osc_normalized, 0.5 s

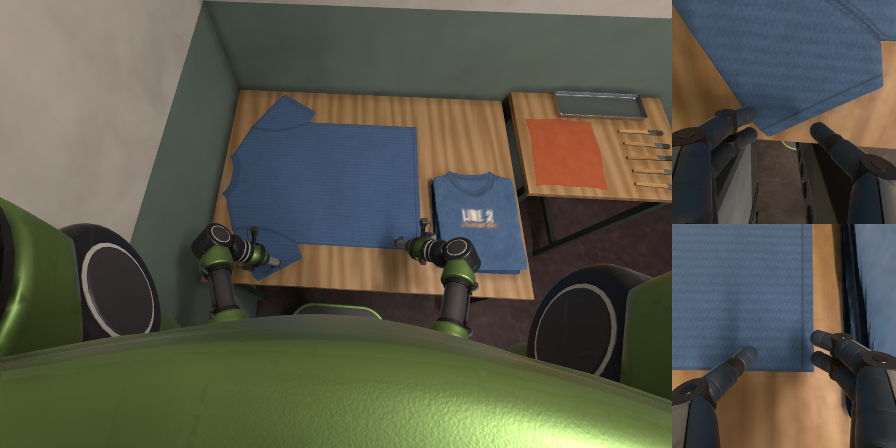R 399 -221 55, 50 1 -86, 11 -99 6, 52, tips 0 -35 146, 12 34 147, -12 34 147. L 279 248 54, 0 0 -100, 1 -100 0, 52, tips 0 35 146, 12 -34 146, -12 -34 146. Base. Camera 86 4 987, 35 3 -94, 7 -100 0

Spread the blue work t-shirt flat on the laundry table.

[-0.006, 0.008, -0.154, -0.032, 0.011, 0.048, 0.18, 0.000, 0.000, 0.000, 0.000, 0.000, 0.000, 0.000, 0.000, 0.000, -0.004, -0.013, -0.164, 0.000, 0.000, 0.000, 0.18, 0.000, 0.000, 0.000, 0.000, 0.000, 0.000, 0.000, 0.000, 0.000, 0.000, 0.000, 0.000]
